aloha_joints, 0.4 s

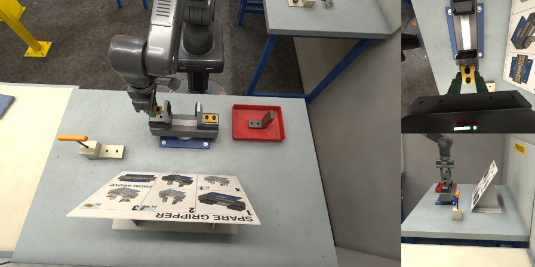R joints 9 30 86 0 64 -98, 517 -139 177, 0 0 -100, 100 -2 0, 29. Torso joints 486. Camera 830 10 719, -39 1 -92, -1 100 2
[0.157, 0.522, 1.505, -0.004, 1.115, -1.706, 0.27, 0.486]

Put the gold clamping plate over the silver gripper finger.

[0.147, 0.531, 1.510, -0.004, 1.101, -1.695, 0.00, 0.486]
